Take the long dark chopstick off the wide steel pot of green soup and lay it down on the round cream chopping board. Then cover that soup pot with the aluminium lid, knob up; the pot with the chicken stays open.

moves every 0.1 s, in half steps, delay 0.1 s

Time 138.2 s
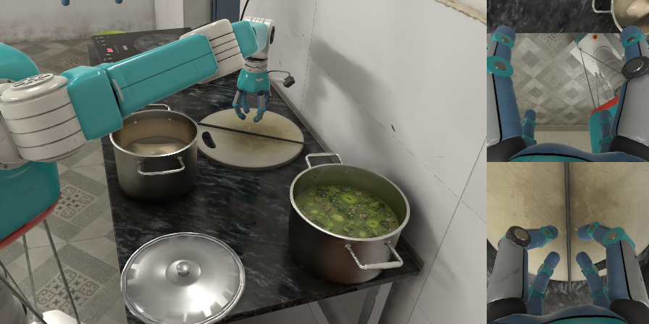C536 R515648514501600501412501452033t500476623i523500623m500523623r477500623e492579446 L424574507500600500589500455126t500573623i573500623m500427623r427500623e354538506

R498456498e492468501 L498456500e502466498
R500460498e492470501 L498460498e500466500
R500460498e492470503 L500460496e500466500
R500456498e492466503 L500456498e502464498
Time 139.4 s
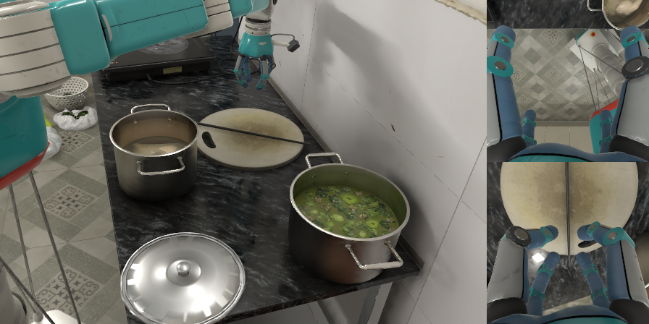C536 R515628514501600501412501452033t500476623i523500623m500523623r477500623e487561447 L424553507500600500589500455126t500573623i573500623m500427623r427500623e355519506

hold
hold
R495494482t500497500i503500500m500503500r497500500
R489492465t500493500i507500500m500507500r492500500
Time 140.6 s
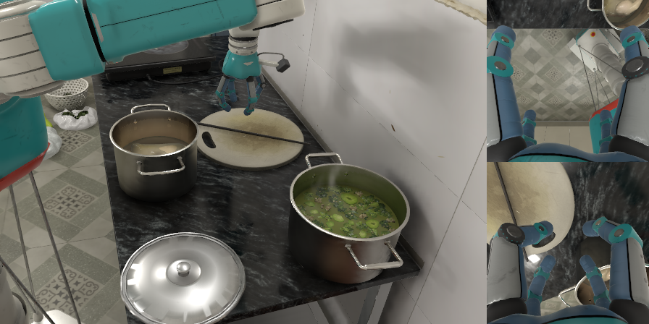C536 R505625475500600501412501453047t500469623i530500623m500530623r469500623e513543408 L424553507500600500589500455126t500573623i573500623m500427623r427500623e355519506

R474492396498500500500
R474494396
R474496396
R476500394
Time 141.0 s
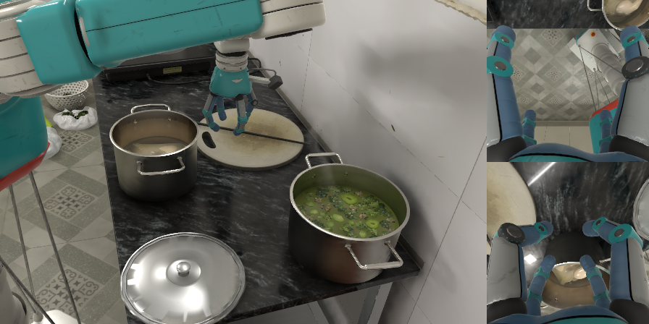C536 R499625452500600501412500453047t500469623i530500623m500530623r469500623e515539388 L424553507500600500589500455126t500573623i573500623m500427623r427500623e355519506

R478504395
R478510395498498502500
R476516398496500504500
R476524398495500508500
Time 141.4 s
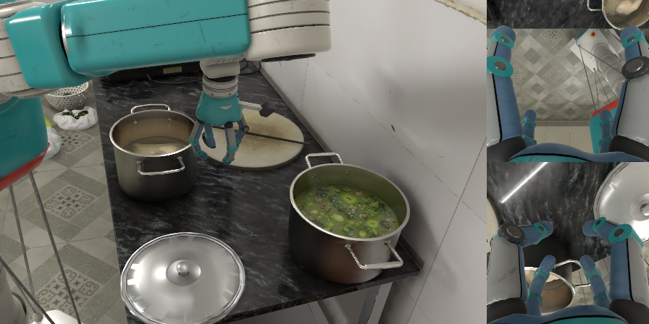C536 R494627429498600499412498452047t500469623i530500623m500530623r469500623e513538368 L424553507500600500589500455126t500573623i573500623m500427623r427500623e355519506

R474532402495500510500
R473540406497500510500
R473550410497500508500
R473558418
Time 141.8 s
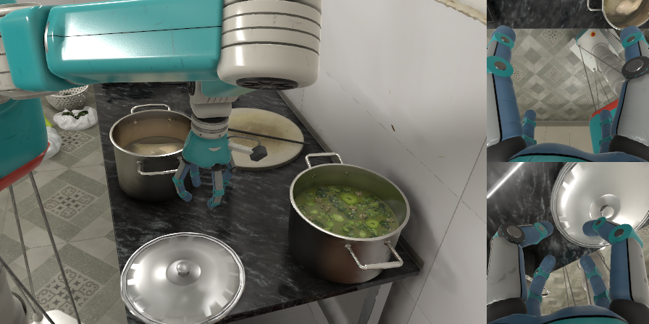C536 R488636408491600497412491453047t500469623i530500623m500530623r469500623e508538354 L424553507500600500589500455126t500573623i573500623m500427623r427500623e355519506

R474564428502500498500
R478564444503500492500
R483558461503500492500
R490544481504500494500e518520527
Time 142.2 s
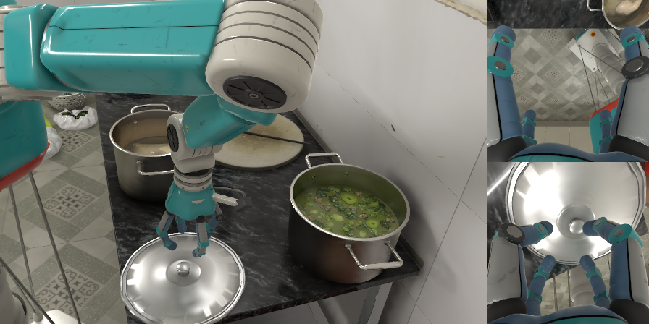C536 R484650395495600498412494453048t500469623i530500623m500531623r469500623e509542354 L424553507500600500589500455126t500573623i573500623m500427623r427500623e355519506

R495528492
hold
R500500498500500498500
hold
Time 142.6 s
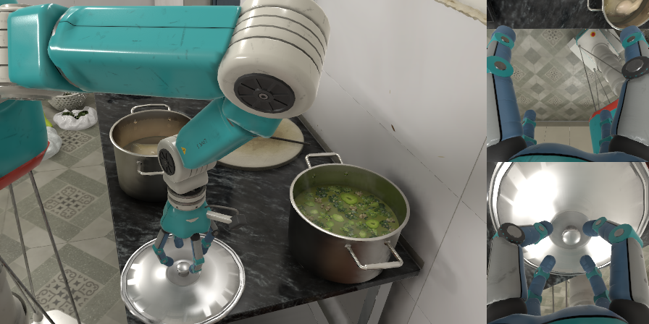C536 R483654394496600499412496453048t500469623i530500623m500531623r469500623e511544357 L424553507500600500589500455126t500573623i573500623m500427623r427500623e355519506

hold
R494510496t500503500i497500500m500497500r503500500
R490520495502498498500t500509497i487500496m500488496r513500496
R492524495502500496500t500504500i496500500m500496500r504500500
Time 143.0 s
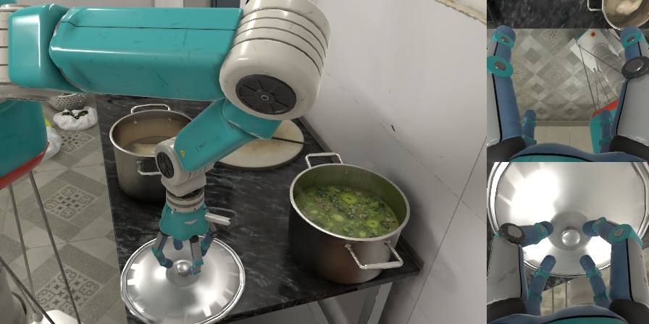C536 R482657394497600500412497452042t500472623i527500623m500528623r472500623e512546359 L424553507500600500589500455126t500573623i573500623m500427623r427500623e355519506

R496526496502500496500t500508497i488500496m500488496r512500496
R498522498500500496500t500517493i477500489m500477489r523500489
R498514500t500504498i494500498m500494498r506500498
R498506500500500498500t500494503i508500504m500508504r492500504
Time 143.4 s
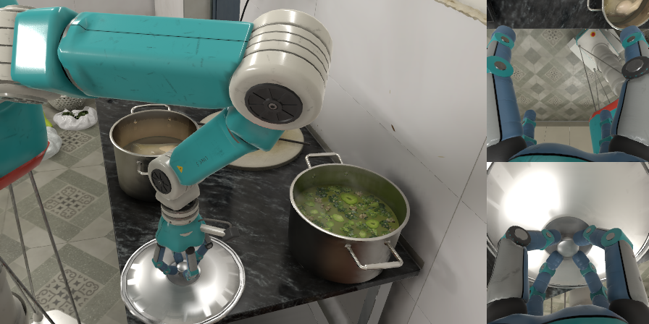C536 R481661393500600500412500452019t500483620i516500619m500515619r484500619e514550363 L424553507500600500589500455126t500573623i573500623m500427623r427500623e355519506

Rt500497502i501500502m500502502r498500502
Rt500511496i483500492m500484493r516500493
Rt500524487i468500479m500468479r532500479
Rt500499502i505500502m500503503r495500502
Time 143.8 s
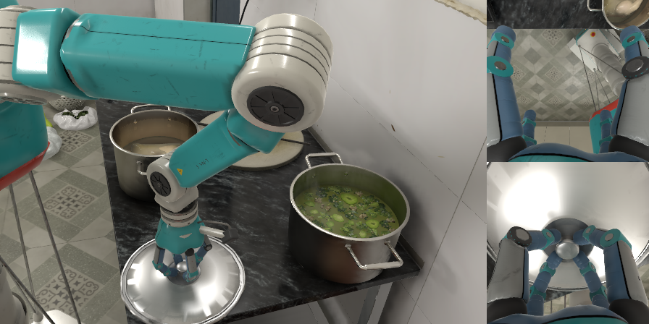C536 R481662393500600500412500452017t500483620i515500620m500514619r485500620e514551363 L425553507500600500589500455126t500573623i573500623m500427623r427500623e355519506

Rt500502500i495500499m500497500r505500499
Rt500513493i480500488m500482489r520500488
Rt500524483i466500473m500468474r534500473
Rm500470475
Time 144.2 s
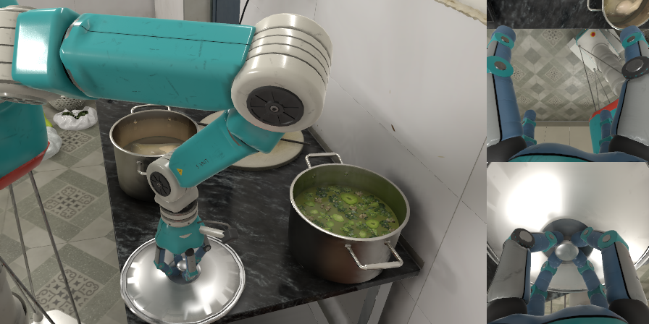C536 R481662393500600500412500452014t500484621i514500620m500512620r486500620e514551363 L424553507500600500589500455126t500573623i573500623m500427623r427500623e355519506

Ri469500475m500471476r531500475
hold
Rt500521486
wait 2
R502478498498500506500
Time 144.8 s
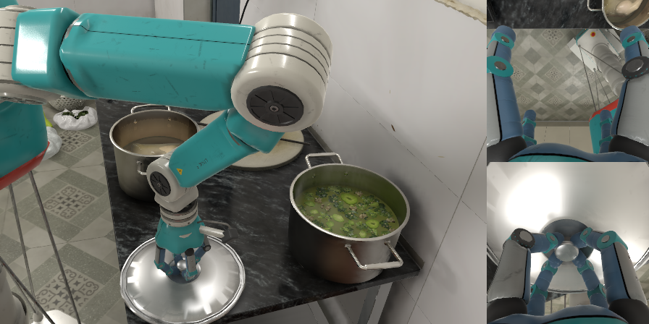C536 R481662393500600500412500452013t500485620i513500620m500512619r487500620e514551363 L424553507500600500589500455126t500573623i573500623m500427623r427500623e355519506

R504454498497500512500
R508432499497500516500
R514416503496500520500
R527408508497500518500
